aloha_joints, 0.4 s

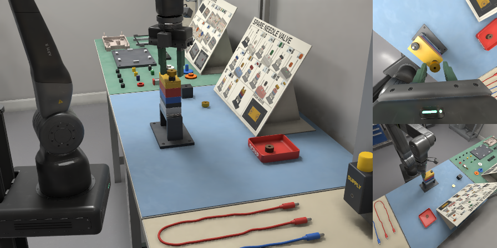R joints -24 1 94 0 85 142, 371 65 210, 1 0 -100, 88 -48 1, 41. Torso joints 380. Base. Camera 363 -1150 598, 3 91 -41, 100 -4 -1
[-0.411, 0.009, 1.640, 0.000, 1.484, 2.478, 0.38, 0.380, 0.000, 0.000, 0.000]

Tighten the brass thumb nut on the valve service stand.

[-0.409, 0.010, 1.638, 0.004, 1.486, 1.974, 0.38, 0.380, 0.000, 0.000, 0.000]
